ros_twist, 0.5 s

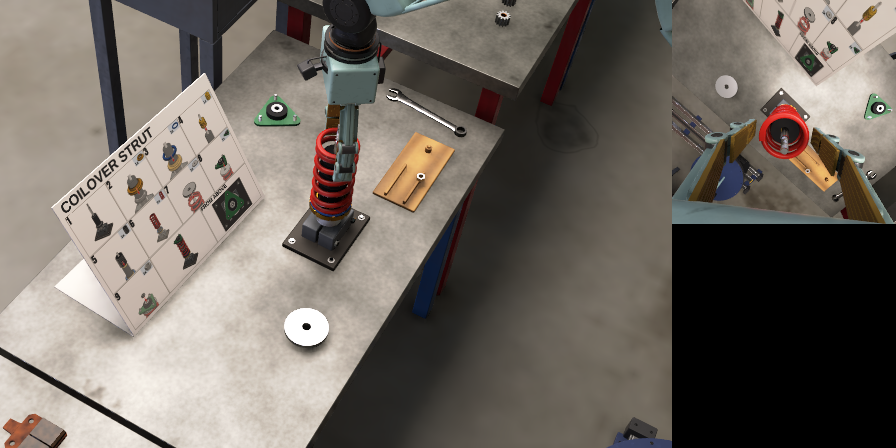R 918 23 252, -1 1 -100, 60 -80 -2, 108. Camera 431 1146 1520, 25 -59 -77, -87 -48 9

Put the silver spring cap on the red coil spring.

twist: {linear: {x: -0.020, y: 0.060, z: 0.187}, angular: {x: 0.00, y: -0.01, z: 0.00}}
gripper: {position: 0.113}
